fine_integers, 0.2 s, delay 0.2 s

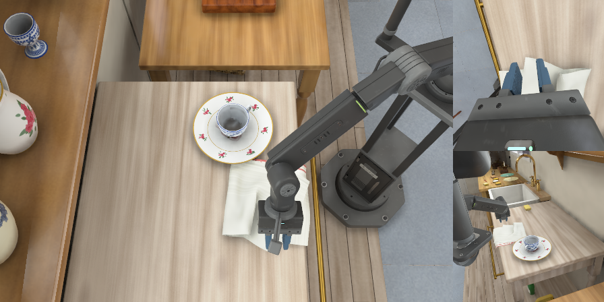R 653 -33 62, 35 32 -88, 70 -71 2, 29. Camera 862 46 1039, -27 -30 -92, -72 70 -2
65286,-3307,6245,-26695,-11047,-6889,2898

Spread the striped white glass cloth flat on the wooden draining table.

66860,-2787,5297,-27243,-9896,-6786,2898
